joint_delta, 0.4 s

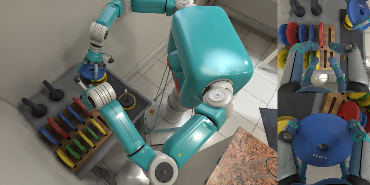R joints 82 36 -61 90 73 -74 53, 555 -34 943, 34 32 -89, 88 23 42, 120, tips 0 -69 123, 67 0 124, 0 64 124, -66 0 124. L joints 71 55 -40 103 -100 80 -33, 547 167 1025, 41 -40 -82, -12 -91 39, 35, tips 0 24 123, 24 0 123, 0 -24 123, -24 0 123. Torso joints 377. Base. Camera 382 499 1670, -7 -47 -88, -99 11 2

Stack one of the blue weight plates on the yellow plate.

R530493485400596382411485t500533503i455500500m498456498r547499498 L467450465428458439446501t500500500i500500500m500500500r500500500 B500500500
